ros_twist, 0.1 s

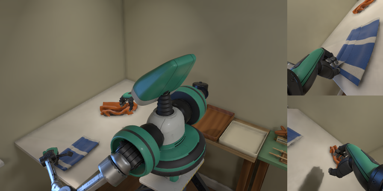R 475 -246 182, 22 0 -98, 98 0 22, 47, tips 15 16 125, 21 78 126, 4 78 125, -13 78 121, -28 80 109. L 588 229 26, 20 -14 -97, -80 55 -24, 12, tips 15 -31 124, 21 -60 125, 4 -56 125, -13 -56 122, -28 -58 109. Base. Camera -427 751 1072, 52 -68 -51, -80 -61 0

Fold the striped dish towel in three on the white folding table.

right_twist: {linear: {x: 0.000, y: 0.000, z: 0.000}, angular: {x: 0.00, y: 0.00, z: 0.00}}
right_gripper: {position: 0.047}
right_thumb: {thumb_x: 0.000, thumb_y: 0.000, thumb_z: 0.000}
right_index: {index_x: 0.000, index_y: 0.000, index_z: 0.000}
right_middle: {middle_x: 0.000, middle_y: 0.000, middle_z: 0.000}
right_ring: {ring_x: 0.000, ring_y: 0.000, ring_z: 0.000}
right_little: {little_x: 0.000, little_y: 0.000, little_z: 0.000}
left_twist: {linear: {x: 0.000, y: 0.000, z: 0.000}, angular: {x: 0.00, y: 0.00, z: 0.00}}
left_gripper: {position: 0.005}
left_thumb: {thumb_x: 0.000, thumb_y: -0.013, thumb_z: 0.000}
left_index: {index_x: 0.000, index_y: 0.012, index_z: 0.000}
left_middle: {middle_x: 0.000, middle_y: 0.015, middle_z: 0.000}
left_ring: {ring_x: 0.000, ring_y: 0.015, ring_z: 0.000}
left_little: {little_x: -0.001, little_y: 0.025, little_z: 0.000}
cmd_vel: {linear: {x: 0.000, y: 0.000}, angular: {z: 0.00}}
